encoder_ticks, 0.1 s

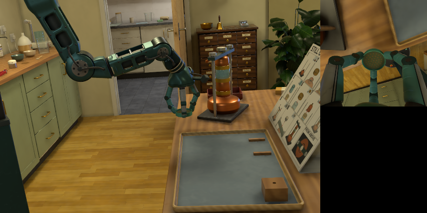R joints 22 14 90 15 -66 157, 501 -139 69, 0 0 -100, -100 0 0, 52, tips 0 -36 152, 31 18 152, -28 16 152. Torso joints 843. Base. Camera -169 -1184 484, 46 83 -30, 86 -51 -9
2294,2202,3069,2220,1296,3831,52,0,-36,152,31,18,152,-28,16,152,843,0,0,2048

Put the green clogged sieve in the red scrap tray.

2296,2202,3069,2220,1296,3831,38,0,-18,146,8,5,143,-7,4,143,843,1,0,2053
